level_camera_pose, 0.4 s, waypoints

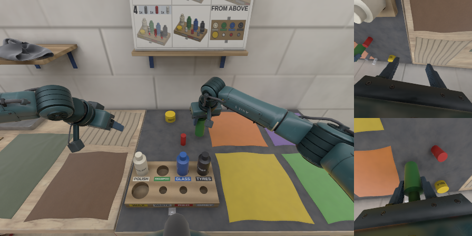R 103 426 500, -6 94 33, -98 0 -18, 41. L -231 349 388, 14 82 56, -97 0 25, 70. Base. Head 0 39. Camera 1365, 0 63 78, 100 0 0
R526607375494594533402500482041 L442587347514582556403500525070 B500500500 E500500

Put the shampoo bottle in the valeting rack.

R522592372494594533402500482032
